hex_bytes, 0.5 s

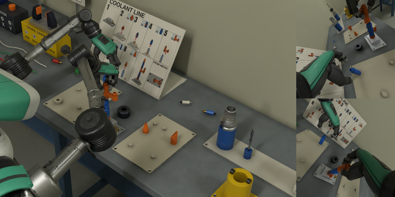R -122 1065 1409, 6 100 -1, 67 -3 74, 13, tips 15 32 125, 23 60 125, 6 61 125, -10 43 56, -22 42 51. L -136 1123 1620, 0 100 0, -87 0 50, 52, tips 15 -13 125, 24 -80 125, 6 -80 125, -10 -41 66, -21 -39 60. Camera 1249, 2 62 79, 100 -3 0

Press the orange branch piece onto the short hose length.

801802830800800800FFF800800800800800800800800800800800800800800800800800800800800800759800800800800800800800800800800800800800800800
